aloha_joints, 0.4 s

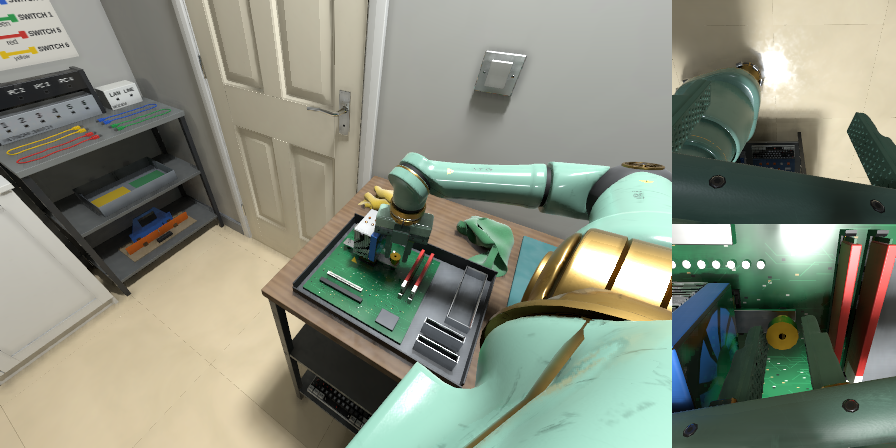R joints -6 78 -3 114 -136 96 58, 345 -455 68, 0 0 -100, -89 -46 0, 29. L joints 53 127 -63 127 127 -80 -63, 222 520 218, 1 0 -100, 100 0 1, 110. Torso joints 345. Base. Head -43 43. Camera 124 -56 566, 53 -50 -68, -68 -73 0
[0.930, 2.213, -1.101, 2.217, 2.217, -1.396, -1.108, 1.00, -0.106, 1.368, -0.060, 1.987, -2.374, 1.669, 1.016, 0.26, 0.345, 0.000, 0.000, 0.000, -0.752, 0.749]

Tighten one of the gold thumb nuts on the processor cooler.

[0.931, 2.216, -1.100, 2.218, 2.221, -1.398, -1.109, 1.00, -0.298, 1.400, 0.170, 2.031, -2.342, 1.702, 1.006, 0.29, 0.344, 0.000, 0.000, 0.000, -0.751, 0.749]
